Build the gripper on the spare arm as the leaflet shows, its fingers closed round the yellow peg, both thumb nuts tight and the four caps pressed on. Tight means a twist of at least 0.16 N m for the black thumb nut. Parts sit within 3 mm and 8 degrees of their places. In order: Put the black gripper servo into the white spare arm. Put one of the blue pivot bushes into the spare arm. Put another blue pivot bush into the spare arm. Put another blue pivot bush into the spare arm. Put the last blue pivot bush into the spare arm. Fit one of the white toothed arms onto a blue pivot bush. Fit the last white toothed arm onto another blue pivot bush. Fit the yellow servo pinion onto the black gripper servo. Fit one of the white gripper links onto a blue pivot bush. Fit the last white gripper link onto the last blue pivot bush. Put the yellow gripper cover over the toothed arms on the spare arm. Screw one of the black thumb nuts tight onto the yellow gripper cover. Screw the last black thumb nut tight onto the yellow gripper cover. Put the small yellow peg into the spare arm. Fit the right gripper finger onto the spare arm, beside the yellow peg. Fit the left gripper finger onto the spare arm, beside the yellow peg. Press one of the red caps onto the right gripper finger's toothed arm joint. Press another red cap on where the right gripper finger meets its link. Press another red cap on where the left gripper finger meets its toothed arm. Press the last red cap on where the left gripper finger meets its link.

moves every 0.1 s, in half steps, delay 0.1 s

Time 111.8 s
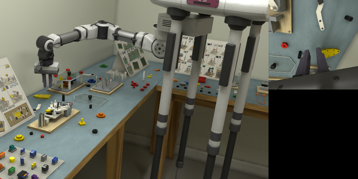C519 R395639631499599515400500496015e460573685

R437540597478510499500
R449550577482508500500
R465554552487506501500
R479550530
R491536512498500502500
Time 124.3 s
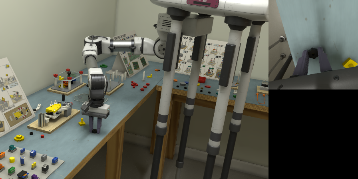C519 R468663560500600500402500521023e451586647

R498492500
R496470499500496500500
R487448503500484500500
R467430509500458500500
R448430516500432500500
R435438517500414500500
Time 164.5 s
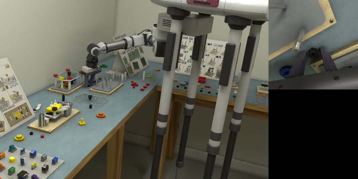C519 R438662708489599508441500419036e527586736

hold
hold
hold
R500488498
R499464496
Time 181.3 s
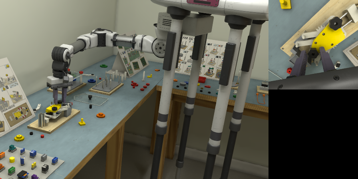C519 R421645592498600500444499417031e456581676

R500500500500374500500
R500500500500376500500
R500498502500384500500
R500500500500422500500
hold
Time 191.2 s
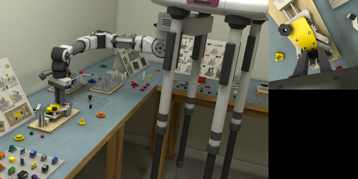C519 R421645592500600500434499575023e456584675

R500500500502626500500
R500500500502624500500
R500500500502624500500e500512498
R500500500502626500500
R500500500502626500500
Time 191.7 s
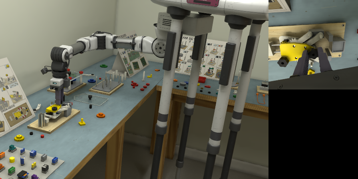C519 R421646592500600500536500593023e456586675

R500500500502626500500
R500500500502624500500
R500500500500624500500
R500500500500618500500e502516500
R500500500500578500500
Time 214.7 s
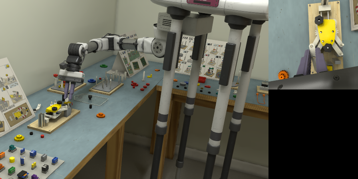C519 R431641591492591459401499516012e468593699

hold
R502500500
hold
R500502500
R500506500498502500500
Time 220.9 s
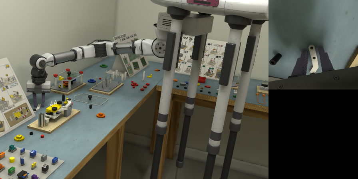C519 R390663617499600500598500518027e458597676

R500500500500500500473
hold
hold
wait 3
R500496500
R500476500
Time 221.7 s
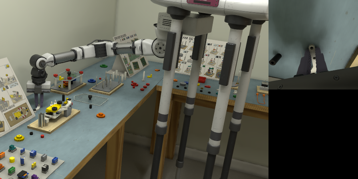C519 R390663617499600500598500518012e458597676

R502450498500494500500e499484506
R508418493500476500500
R515402487498452498500
R521408480500430498500
R527428477500416498500
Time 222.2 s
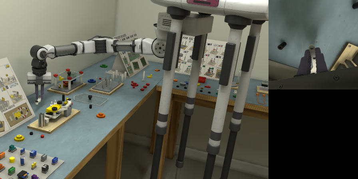C519 R392646615500600500592500539012e457589678

R530450474500410500500
R530464476498408500500
R530476474498406500500
R530482474500406498500
R530490474500404500500
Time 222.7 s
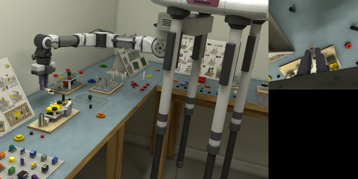C519 R399636609500600500536500593012e457583678

R530494474500404500500
R532498474500404500500e499506496
R532502472500404500500e497506493
R530510472500406500500
R530516476500410500500
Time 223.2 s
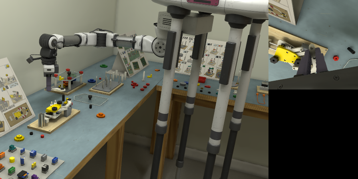C519 R407635602499600501455499589012e456583677

R525516477498418500500
R522522482498432498500
R515530487500454498500
R510532492500474500500
R505524497
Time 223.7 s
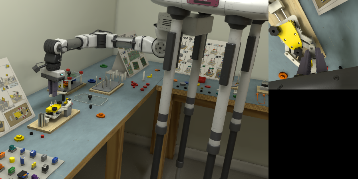C519 R412641597500600500413500550012e456585676

hold
R498500502500500500500
hold
hold
R502502500500498500500
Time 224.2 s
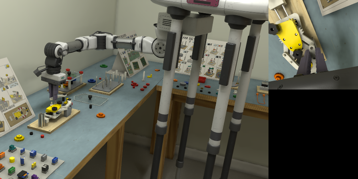C519 R413643597499600500412500547012e456586676

R502508500500492502500
R502510500500492502500
R500510500498494500500
R500508500
R500510500500500500500
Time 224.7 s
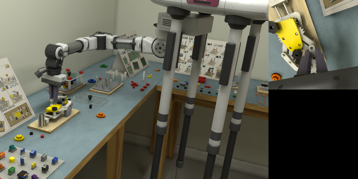C519 R413645597499600499410500543012e457587677

R500512500
R500514500
R500514500
R502512500500502500500
R504510501500504500500
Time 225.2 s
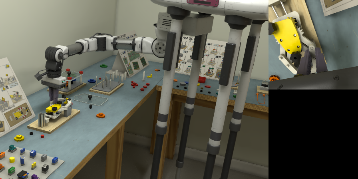C519 R413648597499600499410499544012e457588677

R504506501500506500500
hold
R502502498
hold
hold
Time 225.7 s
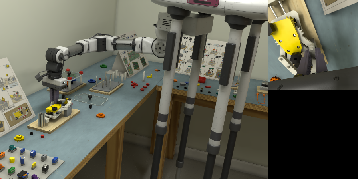C519 R414648597499600500411499546012e457589677

hold
R500502500500500500514
hold
hold
hold
R500500500
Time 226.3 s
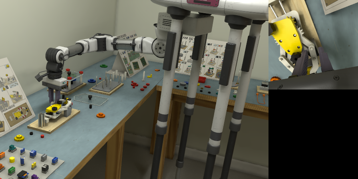C519 R414648597499600500411499546026e457589677

R500484500
R498464498
R500450482
R503454458500502500500
R503456427
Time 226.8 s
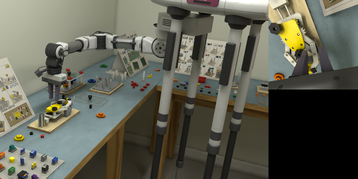C519 R414640594499600500411499546026e455585674

R504460405500504500500
R505462389e478484399
R503466378498504500500
R504480374
R502492372
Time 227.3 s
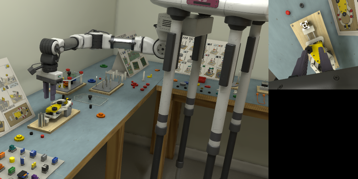C519 R415632566500600499413500549026e451580649

R506524383500502502500
R508554402500506502500
R510576435500508500500
R506582462500508500500
R503574484500508500500
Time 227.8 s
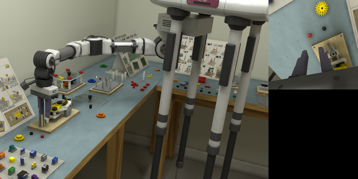C519 R417644544500600499415500553026e454585627

R501560494502508500500
R500536498
hold
hold
hold
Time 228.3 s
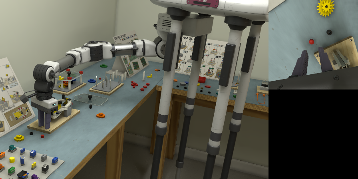C519 R417653544500600500417500556026e454589626

R497512495
R494526489
R493536484498500500500
R493534484
R496530491
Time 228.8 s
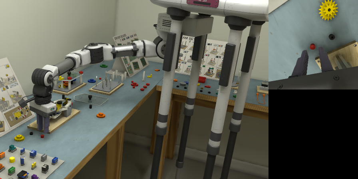C519 R416658541500600500417500556026e456592622

R499524496
R500518500
R500512500
hold
hold
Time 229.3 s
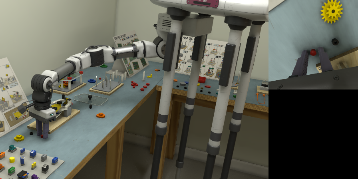C519 R416663540500600499417500556026e456594621

hold
R500500500500500500474
hold
hold
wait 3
R500486502
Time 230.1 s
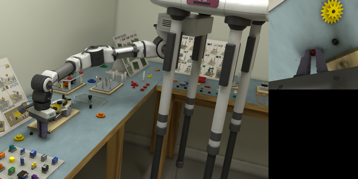C519 R416663540500600499417500556013e456594621

R500462502
R501428506
R505398515
R509384535
R516388559e483456570
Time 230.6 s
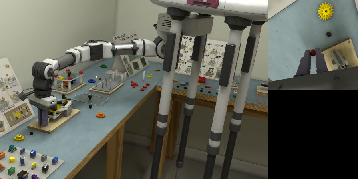C519 R417644544499600499417500556013e454585627

R527410587e483466599
R533440613e488478624
R540476631502500498500
R541504635
R540530623
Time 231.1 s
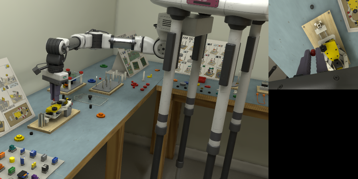C519 R425631571499600500417499556013e452580658

R533546605e523536605
R523550574e520534572
R514550542e514532540
R506538518e507522516
R501518504e503506507
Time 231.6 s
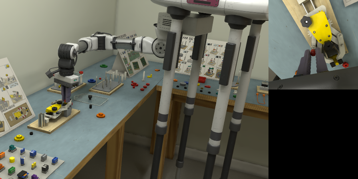C519 R430642588499600500417500556013e456587674

R502506500e500502500
hold
hold
R500502500
R500506500
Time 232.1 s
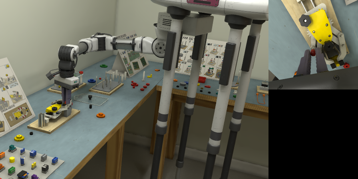C519 R430643588499600500417499556013e456588674

R500508500
R500510500
R498508500
R498510500
R500510500
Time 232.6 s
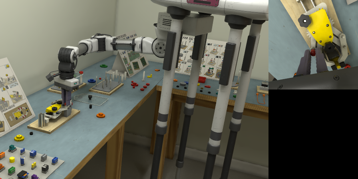C519 R430645588500600500417500556013e456589674

hold
R500502500
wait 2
R500504500
R500508500
R500514500
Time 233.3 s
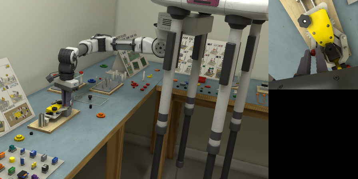C519 R430646588499600500417499556013e456589674

R500518500
R500522500
hold
hold
R500516500
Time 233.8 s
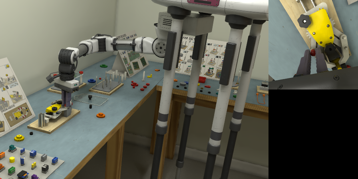C519 R430646588499600500417499556013e456589674

R500512500
R500506500
R500502500
R500498500
hold
R500498500
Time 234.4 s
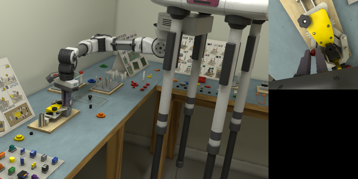C519 R430646588500600500417500556013e456589674

R500498500
hold
hold
R500498500498500502514
hold
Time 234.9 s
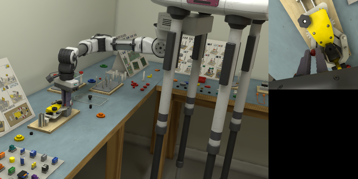C519 R430646588499600500417500556013e456589674

hold
R500500500
hold
hold
R501490504
R502470509
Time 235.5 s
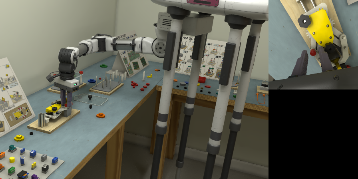C519 R430645588499600499417500556027e456589675

R504456531
R508458567
R515468603500500498500
R518474626
R522480638e570498615
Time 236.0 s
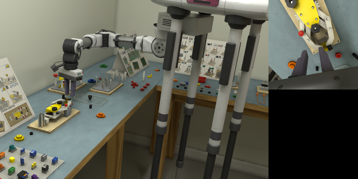C519 R432636607499600499417500556027e463584692

R521482641e582500615
R523486642e590502607
R521486643e599498601
R523490644e607500592
R521492643e611500583
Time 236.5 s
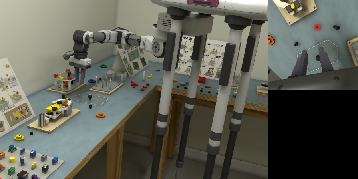C519 R438632643499600499417500556027e486584719

R521494643e610504568
R521494643
R521496641
R521500641
R521502643
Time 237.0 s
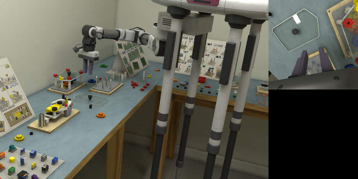C519 R443631679500600499417500555027e514585733

R521504645
R521508643e587506516
R521512643e574510509
R521516641e564510505
R521520641e553504503
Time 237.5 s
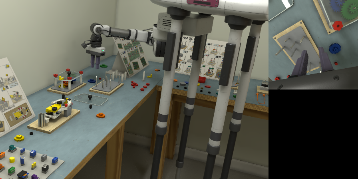C519 R448633715500600500417500556027e535586737

R520530637e543508501
R521540635e533514499
R517550622
R514562599
R510564570
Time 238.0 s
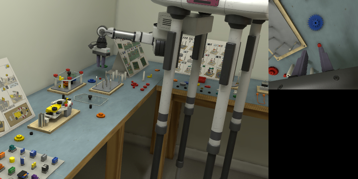C519 R453644747500600499417501556027e542590737

R504558538
R501542515
R499522504
hold
hold
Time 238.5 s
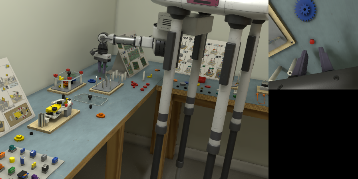C519 R454653752500600500417500556027e542593737

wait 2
R497512493
R494524489
R491534486
R490534488
R494532491
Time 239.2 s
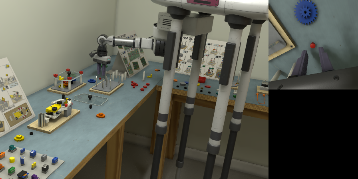C519 R452658750500600500417500556027e541596736

R499526496
R500518500
R500510502
R500504500
hold
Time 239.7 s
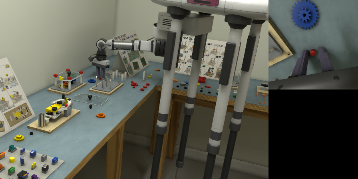C519 R452663750500600500417500556027e541598736

hold
hold
R500500500500500500473
hold
hold
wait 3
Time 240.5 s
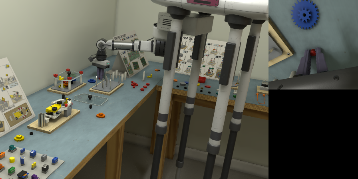C519 R452663750500600500417500556013e541598736

R500488500
R498466498
R496438479
R492420449e503474505
R489418418
